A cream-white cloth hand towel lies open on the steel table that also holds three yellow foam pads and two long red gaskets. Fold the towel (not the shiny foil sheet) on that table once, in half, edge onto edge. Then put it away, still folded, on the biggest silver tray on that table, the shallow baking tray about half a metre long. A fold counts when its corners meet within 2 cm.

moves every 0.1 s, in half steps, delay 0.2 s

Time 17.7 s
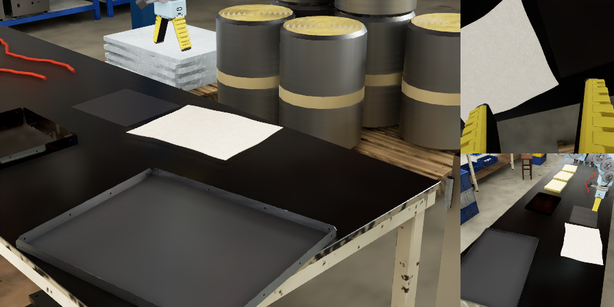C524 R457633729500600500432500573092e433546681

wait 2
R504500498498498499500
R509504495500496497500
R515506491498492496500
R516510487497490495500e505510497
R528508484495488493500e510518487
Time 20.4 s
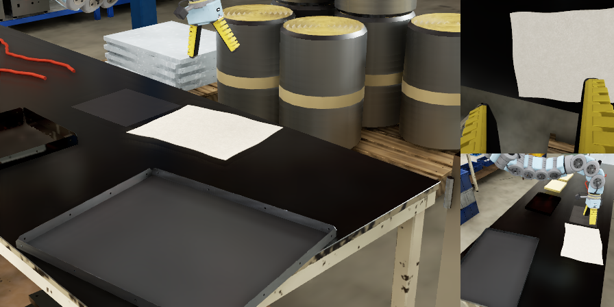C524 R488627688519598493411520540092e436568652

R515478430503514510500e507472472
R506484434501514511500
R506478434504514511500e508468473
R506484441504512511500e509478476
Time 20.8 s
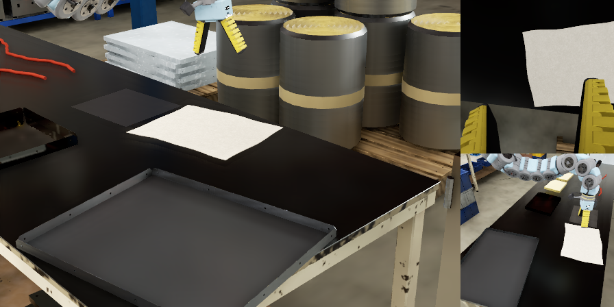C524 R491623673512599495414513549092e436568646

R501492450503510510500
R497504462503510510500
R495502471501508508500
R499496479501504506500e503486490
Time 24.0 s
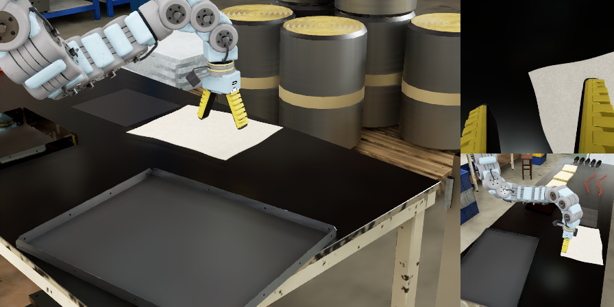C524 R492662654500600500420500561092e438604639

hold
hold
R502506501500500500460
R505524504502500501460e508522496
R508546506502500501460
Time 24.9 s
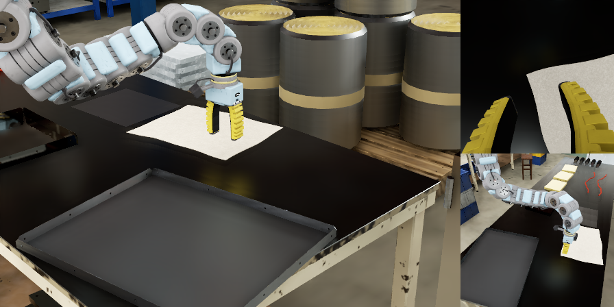C524 R493671655499600499420500561052e441611637

R499542502
R502530501
R502518501
hold
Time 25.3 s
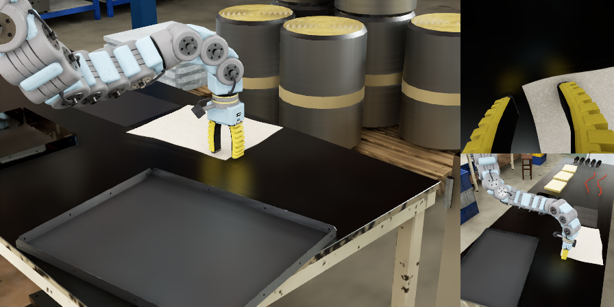C524 R494683656499600499420500561051e442617634

hold
R497512498
R497510498
hold
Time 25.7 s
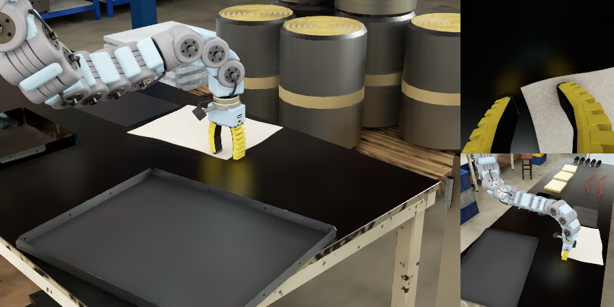C524 R494683656499600501420499561051e442618633

hold
R498510496498500499460
R497510498498500499460
R497510498498500499460
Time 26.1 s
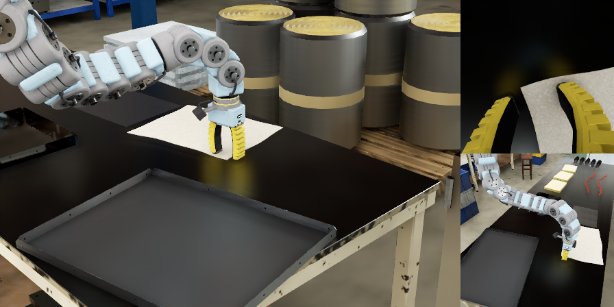C524 R494683656499600501420499561050e442618633

R498510496498500499490
R498506496498500499495
R497504498498500499494
R496506499500500500491
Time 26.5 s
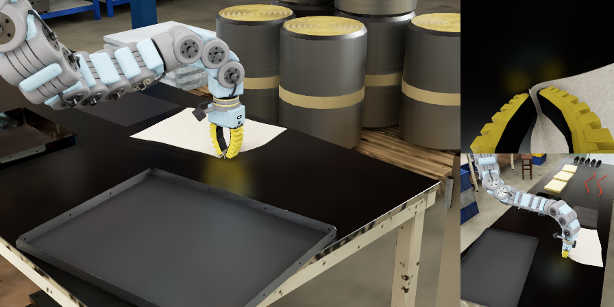C524 R494684656499600501420499560005e442618633

R498506499500500500495
hold
hold
hold
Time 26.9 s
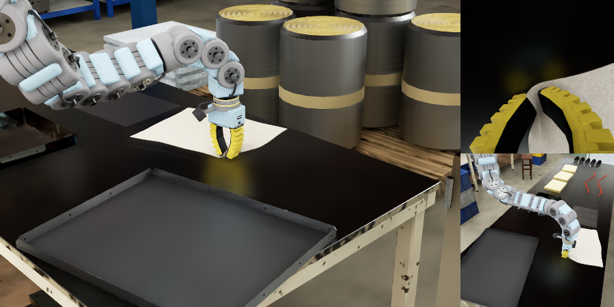C524 R494684656500600501420499561008e442618633

hold
hold
hold
R505492481
R513482462
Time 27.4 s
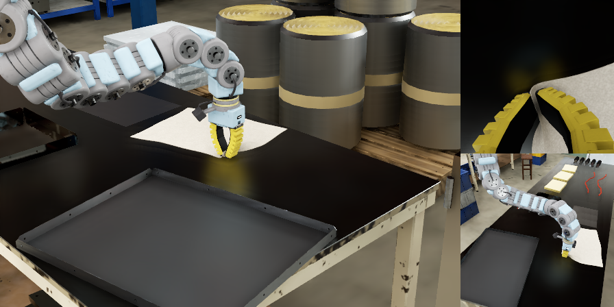C524 R494684656500600501420499560001e442618633

R523484442
R527492430
R530498420e520500472
R530498420e522490469
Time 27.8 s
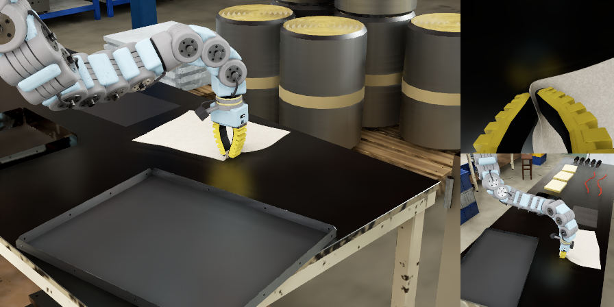C524 R496681651500600501420499560001e443618631

R527498427e523492467
R527496437
R522500449
R516500464
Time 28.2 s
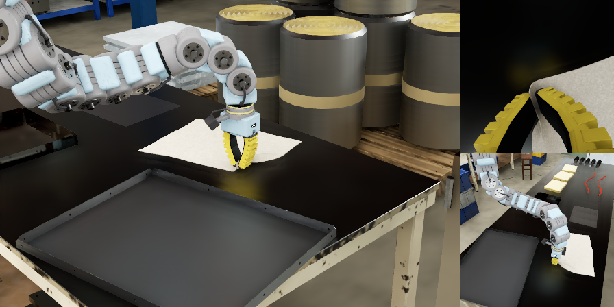C524 R503680632500600501420499560001e447617625

R506500482
R501500496
R500500500
hold
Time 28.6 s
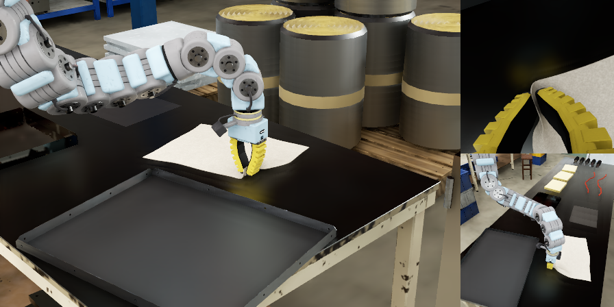C524 R507680624500600501420499560001e451618621

hold
hold
hold
hold
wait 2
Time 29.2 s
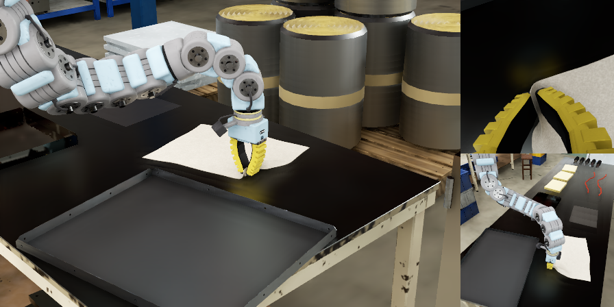C524 R507680624500600500420499560001e451618621

hold
hold
hold
hold
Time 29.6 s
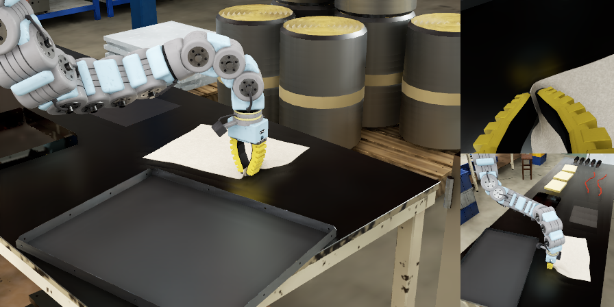C524 R507680624500600501420499560001e451618621

hold
hold
hold
hold
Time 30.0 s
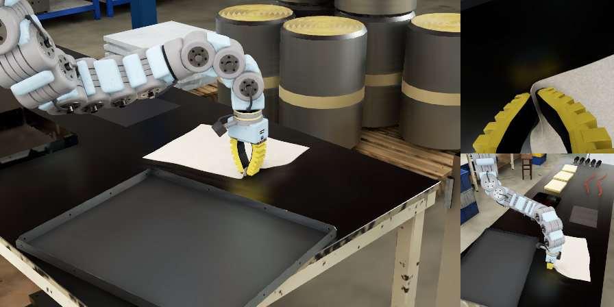C524 R507680624500600500420499560001e451618621

hold
hold
hold
hold
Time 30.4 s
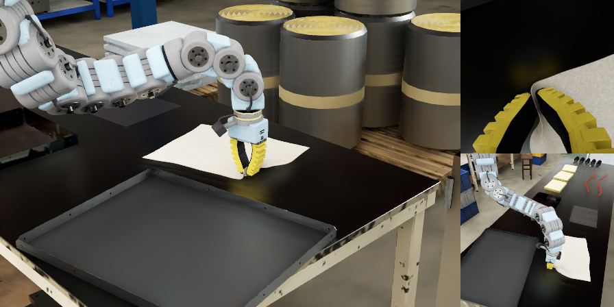C524 R507680624500600500420499560001e451618621

hold
hold
hold
hold
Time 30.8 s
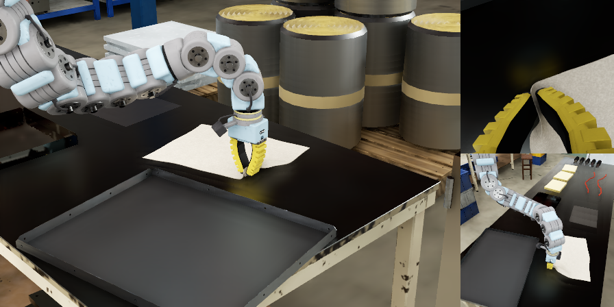C524 R507680624500600500420499560001e451618621

hold
hold
hold
hold
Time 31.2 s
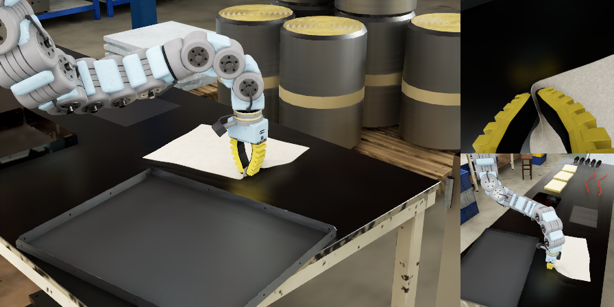C524 R507680624500600500420499560001e451618621

hold
hold
hold
hold
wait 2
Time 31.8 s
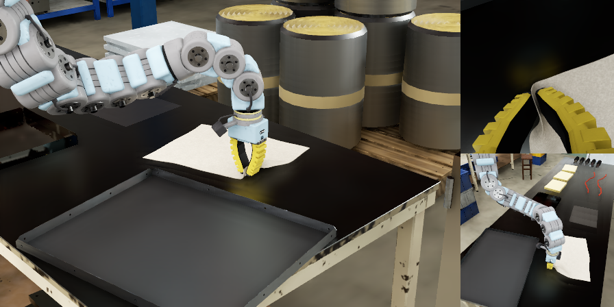C524 R507680624500600500420499560001e451618621

hold
hold
hold
R489478507
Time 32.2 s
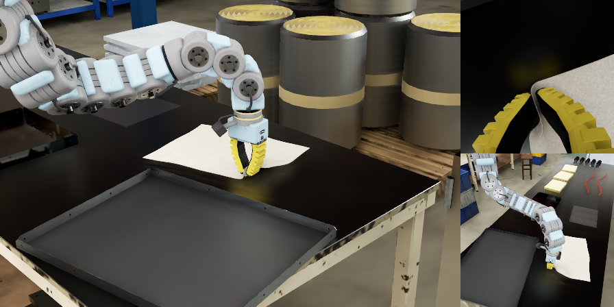C524 R507680623500600501420499560001e451618621

R474456513
R461444523497498498500
R453440527493496492500
R443442534491496488500e419462561
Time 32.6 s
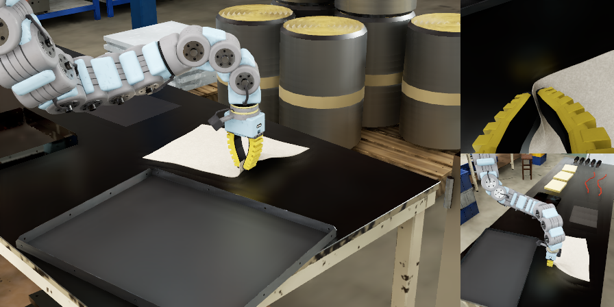C524 R505677624500600501420499560001e448616624

R433450536489498489500
R430460537486498486500
R433472536484496482500
R430480537483496479500
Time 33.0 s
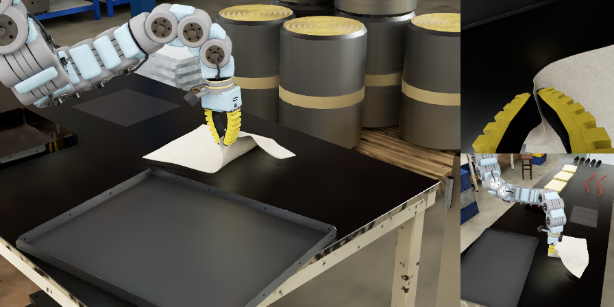C524 R492663632508600497419509558001e431608636

R426488539483496479500
R425496540483496479500
R429502538483496479500
R434506535485498483500
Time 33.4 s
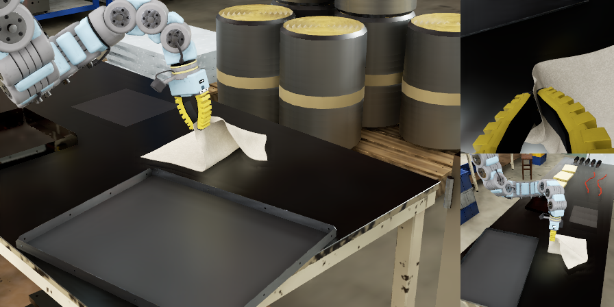C524 R477657640523596487420526554001e407608644

R446508529488498486500
R463508521491498488500
R480506509
hold
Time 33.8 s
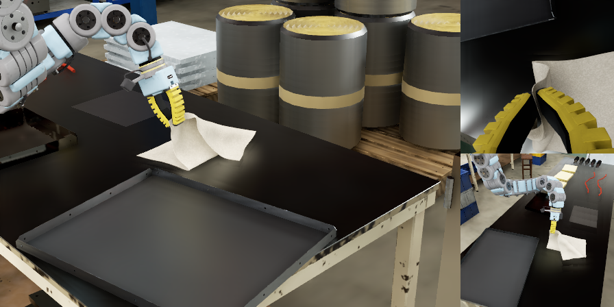C524 R462658648536591478423542548001e387613645

hold
hold
hold
hold
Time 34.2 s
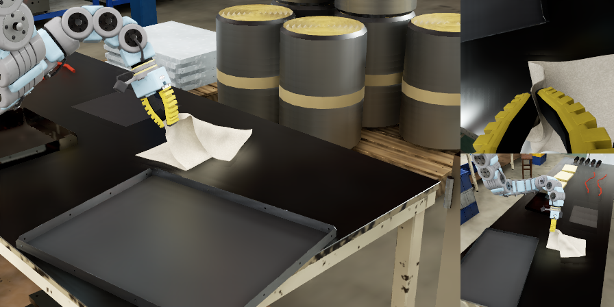C524 R460659649538589476424545547001e383614644

hold
hold
hold
hold
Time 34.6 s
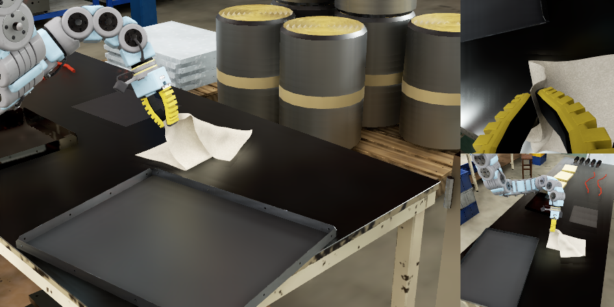C524 R460659649538589476424545547001e383614644

hold
hold
hold
hold
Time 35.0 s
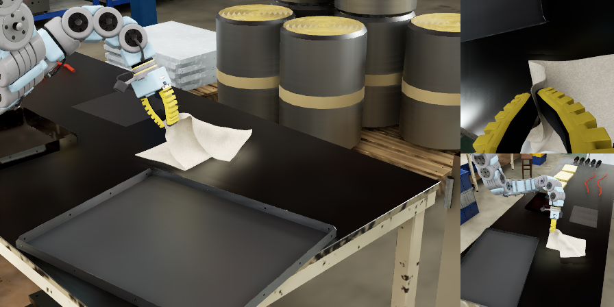C524 R460659649538589477424545547001e383614644

hold
hold
hold
hold
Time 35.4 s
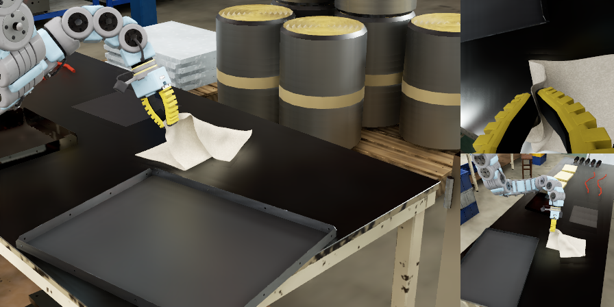C524 R460659649538589477424545547001e383614644

hold
hold
hold
hold
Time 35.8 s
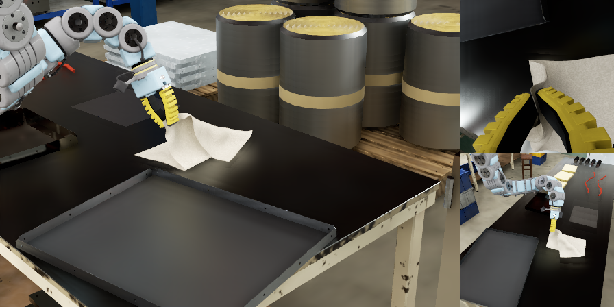C524 R460659649538589477424545547001e383614644

hold
hold
hold
hold
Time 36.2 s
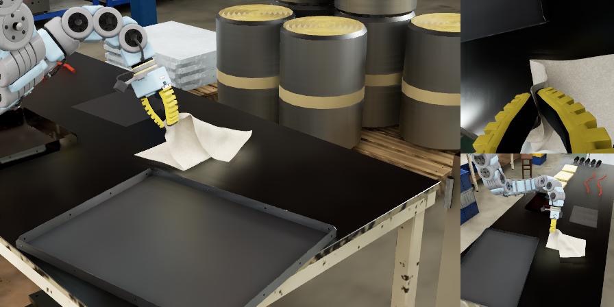C524 R460659649538589477424545547001e383614644

hold
hold
hold
hold
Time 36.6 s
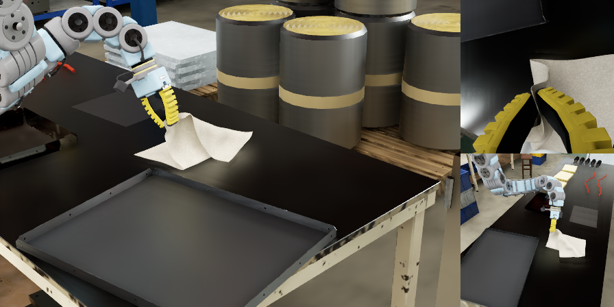C524 R460659649538589477424545547001e383614644

hold
hold
hold
hold
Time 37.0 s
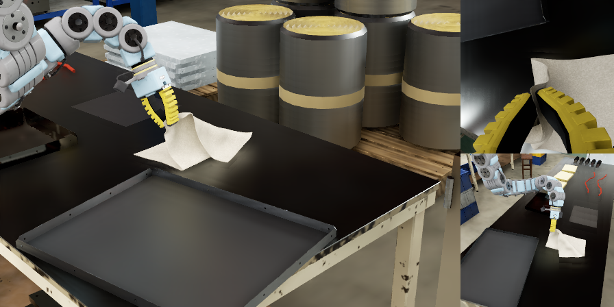C524 R460659649538589477424545547001e383614644

hold
hold
hold
hold
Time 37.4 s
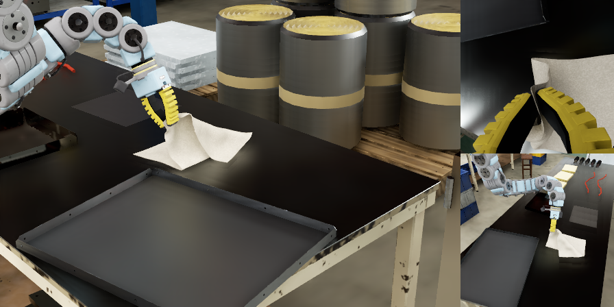C524 R460659649538589477424545547001e383614644

hold
hold
R483500499497512498500
R466504498495524493500
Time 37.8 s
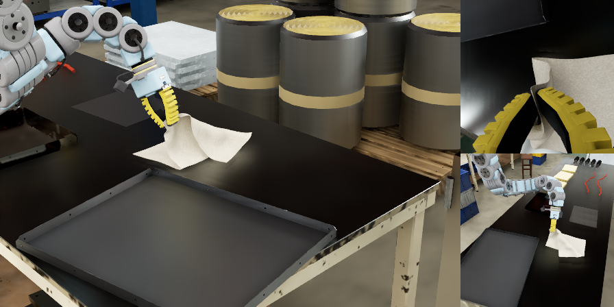C524 R460659649538589477424545547001e383614644

R464510507491524488500
R472518516487516484500e476518504
R475530526484508482500e475522503
R472542529483502479500e476536499
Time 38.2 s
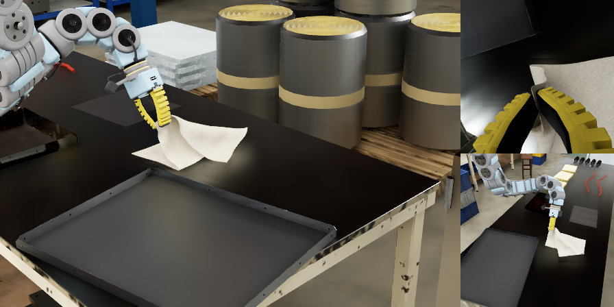C524 R454660649539586468433551555001e380618644

R473552525485498483500
R475554519490498490500e489532494
R483548512495500493500e491514495
R485538509498500496500e495510496
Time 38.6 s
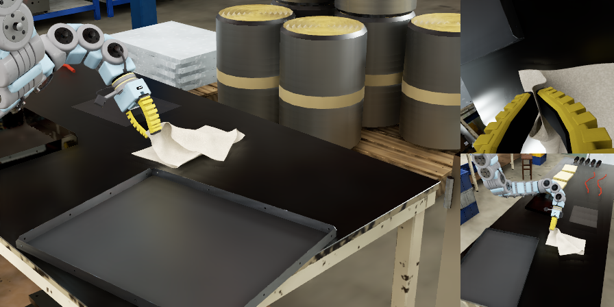C524 R448669655550575456444566549001e375625644

R491522505
R497508500500500500500
hold
hold
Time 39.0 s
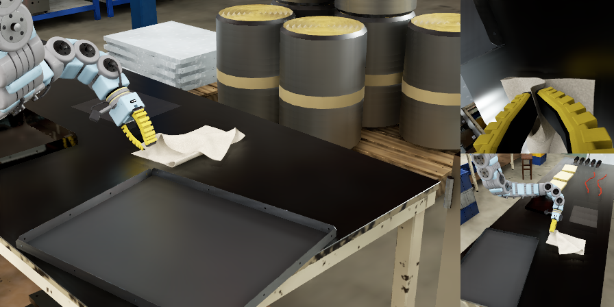C524 R445677657553571453447571547001e374628644

R500500500502498501500
R500500500
R498500499500500500500
R500500500
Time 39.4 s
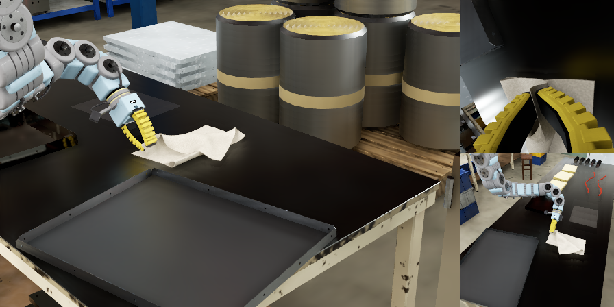C524 R445677657553571454447570547001e374628644

hold
hold
hold
hold
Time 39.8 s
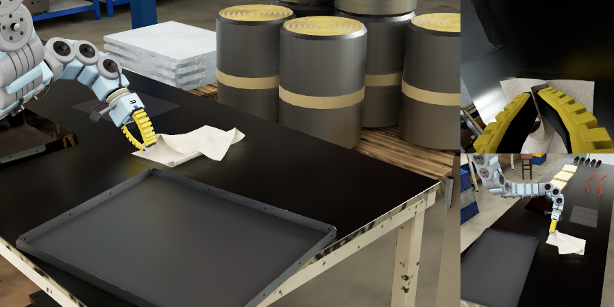C524 R445677657553571454447570547001e374628644

hold
hold
hold
hold
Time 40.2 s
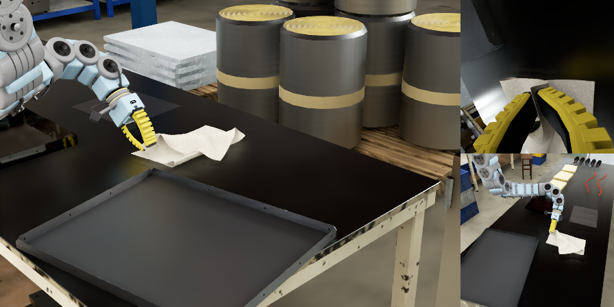C524 R445677657553571454447570547001e374628644

hold
hold
hold
hold
hold
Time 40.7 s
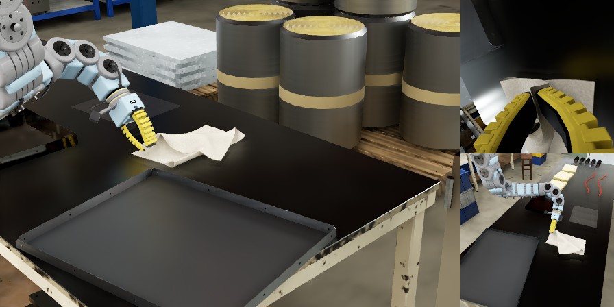C524 R445677657553571454447570547001e374628644

hold
hold
hold
hold
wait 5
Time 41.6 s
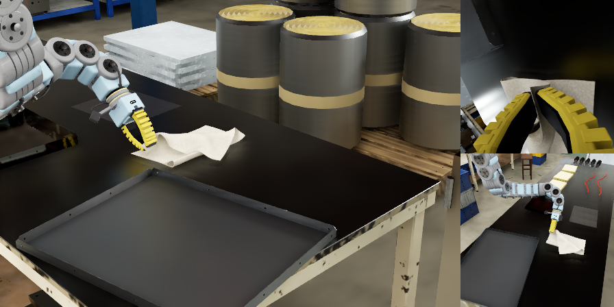C524 R445677657553571454447570547001e374628644

hold
hold
hold
hold
hold
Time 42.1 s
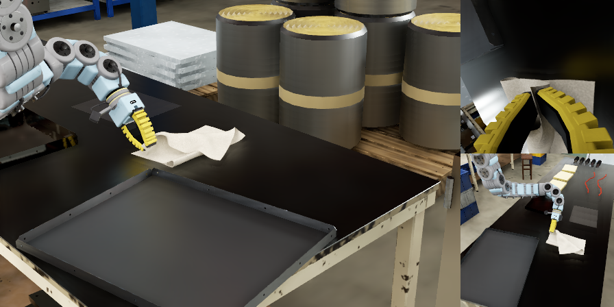C524 R445677657553571454447570547001e374628644

hold
hold
hold
hold
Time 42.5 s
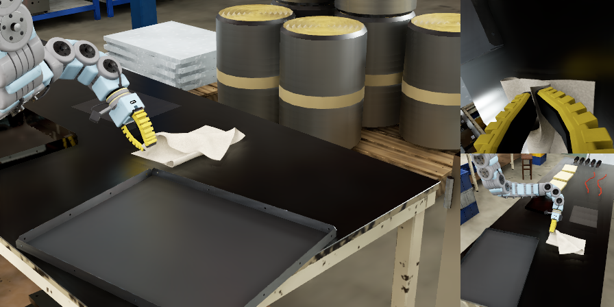C524 R445677657553571454447570547001e374628644

R497496508500508500500
R490492515500514500500
R491496518500510500500
R490506515
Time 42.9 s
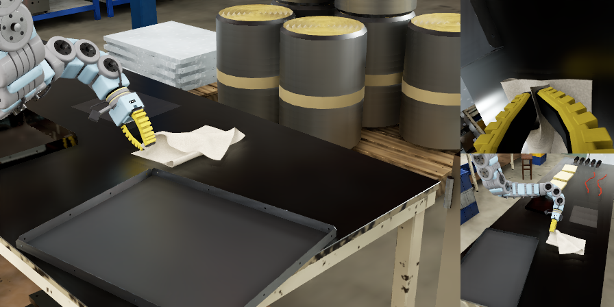C524 R445676658551571452449571549001e375628645

R495506509
hold
hold
hold
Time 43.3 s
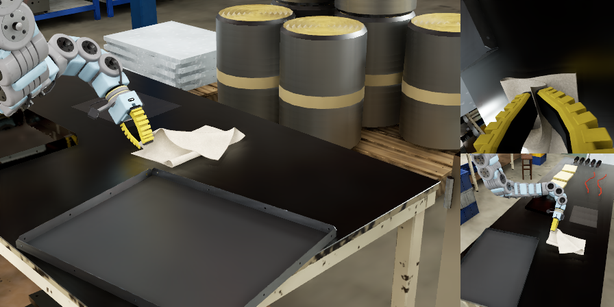C524 R443677661550571450450571550001e377627647

hold
hold
hold
hold
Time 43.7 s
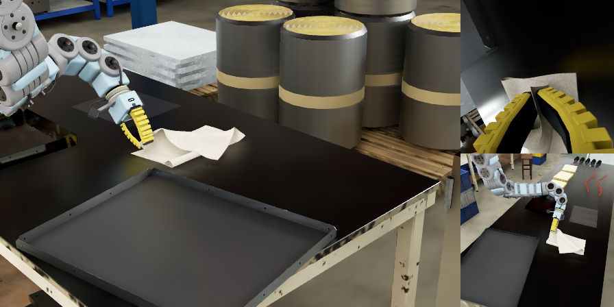C524 R443677661550571450450571550001e377627647

hold
hold
hold
hold
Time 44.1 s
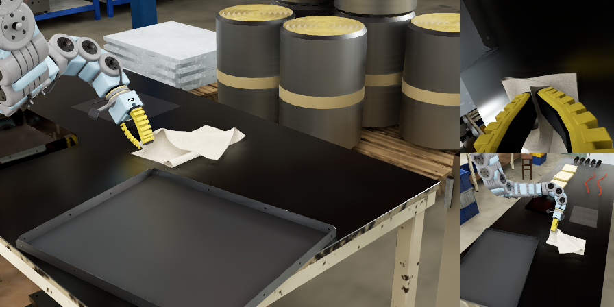C524 R443677661550571450450570550001e377627647

hold
hold
hold
hold
hold
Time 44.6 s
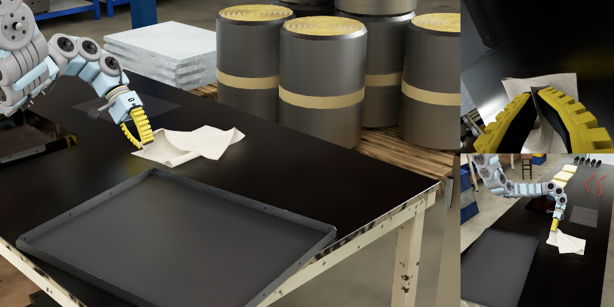C524 R443677661550571450450570550001e377627647

hold
hold
hold
hold
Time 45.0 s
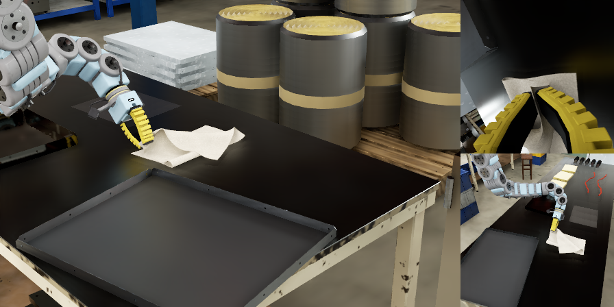C524 R443677661550571450450570550001e377627647

hold
hold
hold
hold
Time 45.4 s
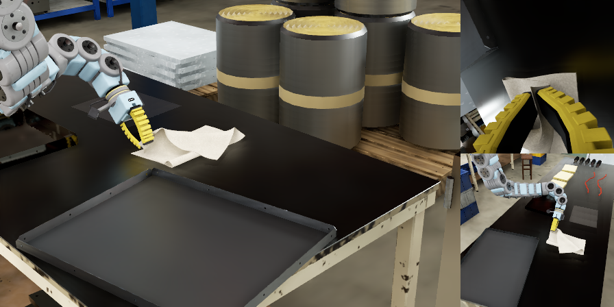C524 R443677661550571450450570550001e377627647

hold
hold
hold
hold
hold
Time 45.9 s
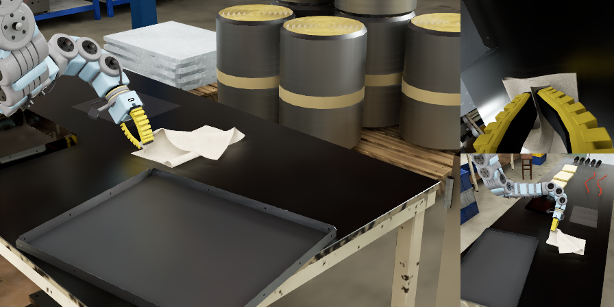C524 R443677661550571450450570550001e377627647

hold
hold
hold
hold
hold
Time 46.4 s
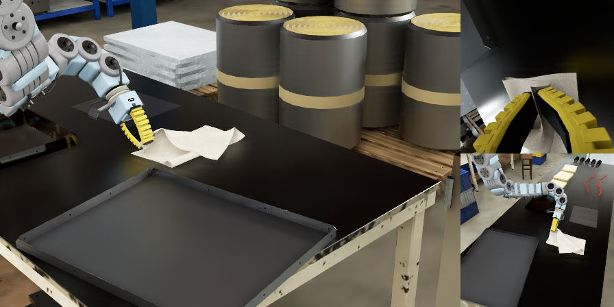C524 R443677661550571450450570550001e377627647

hold
hold
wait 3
R511500489
R522500479
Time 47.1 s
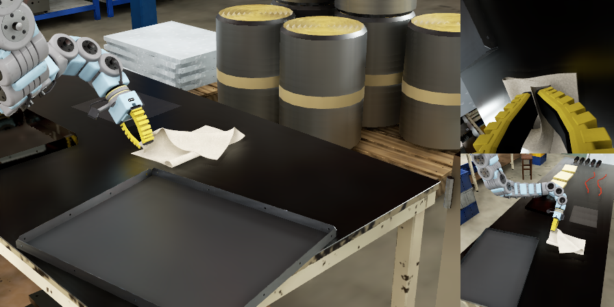C524 R443677661550571450450570550001e377627647

R525502474500502500500
R520502478
R513500487
hold
